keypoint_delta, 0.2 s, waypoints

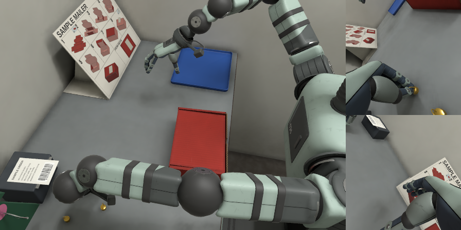R -25 575 735, -8 100 -1, -100 -8 -5, 81, tips 13 -11 103, 18 88 105, 3 90 105, -11 90 102. L -194 723 389, -1 100 0, -8 0 -100, 0, tips 13 -36 104, 19 -40 105, 5 -44 105, -9 -35 50. Base. Camera 1504, 1 73 68, 100 -2 0

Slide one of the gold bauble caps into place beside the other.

R499500501497500497506501500t500500500i500502500m500500500r500499500 L502502500504500496496500504t500497499i499501499m500501499r500500500 B500500500
